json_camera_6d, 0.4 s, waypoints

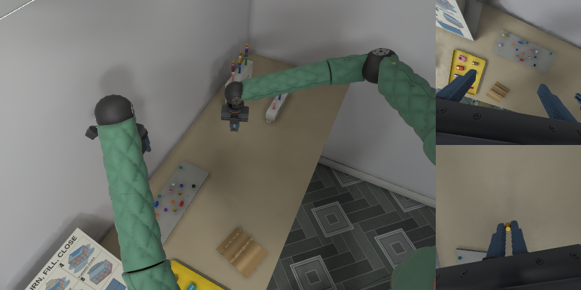R 72 -73 1294, 2 60 80, 99 9 -9, 11. L -230 55 844, 2 60 80, 33 -76 56, 110. Base. Camera 1123, -2 -60 -80
{"right": {"position": [0.072, -0.073, 1.294], "rotation": [0.122, -0.797, 0.592, 0.992, 0.086, -0.089], "gripper": 0.011}, "left": {"position": [-0.230, 0.055, 0.844], "rotation": [-0.943, -0.252, 0.218, 0.333, -0.756, 0.564], "gripper": 0.110}, "base": [0.000, 0.000, 0.000]}

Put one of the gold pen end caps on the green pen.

{"right": {"position": [0.193, -0.155, 1.311], "rotation": [0.070, -0.798, 0.599, 0.997, 0.045, -0.056], "gripper": 0.009}, "left": {"position": [-0.230, 0.055, 0.844], "rotation": [-0.943, -0.252, 0.219, 0.333, -0.756, 0.563], "gripper": 0.110}, "base": [0.000, 0.000, 0.000]}
